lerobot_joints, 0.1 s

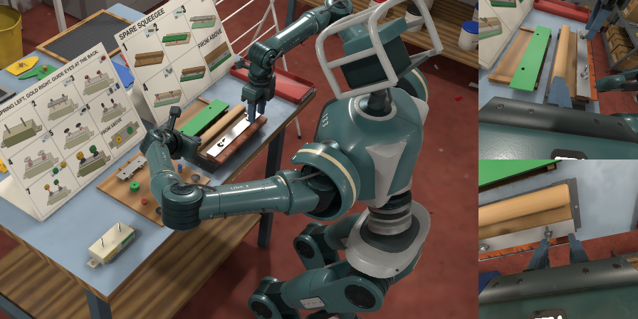R joints 105 30 -98 111 -78 85 -100, 392 -78 68, 0 0 -100, -1 -100 0, 40. L joints 101 55 -114 99 -27 46 99, 467 119 63, 0 -84 -54, -100 1 -1, 0. Torso joints 305. Base. Camera -297 1146 1227, 37 -62 -69, -83 -56 5
{"right_j1.pos": 104.8, "right_j2.pos": 30.4, "right_j3.pos": -98.1, "right_j4.pos": 111.4, "right_j5.pos": -78.3, "right_j6.pos": 84.9, "right_j7.pos": -99.8, "right_grip.pos": 36, "left_j1.pos": 100.8, "left_j2.pos": 55.1, "left_j3.pos": -114.3, "left_j4.pos": 99.2, "left_j5.pos": -26.8, "left_j6.pos": 46.1, "left_j7.pos": 98.7, "left_grip.pos": 0, "t1.pos": 305.2, "forward.pos": 0.0, "left.pos": 0.0, "turn_left.pos": 0.0}

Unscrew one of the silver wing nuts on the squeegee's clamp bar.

{"right_j1.pos": 104.8, "right_j2.pos": 34.6, "right_j3.pos": -98.1, "right_j4.pos": 112.5, "right_j5.pos": -78.5, "right_j6.pos": 85.7, "right_j7.pos": -102.7, "right_grip.pos": 36, "left_j1.pos": 100.8, "left_j2.pos": 54.9, "left_j3.pos": -114.5, "left_j4.pos": 99.1, "left_j5.pos": -27.0, "left_j6.pos": 46.1, "left_j7.pos": 98.9, "left_grip.pos": 0, "t1.pos": 305.0, "forward.pos": 0.0, "left.pos": 0.0, "turn_left.pos": 0.0}
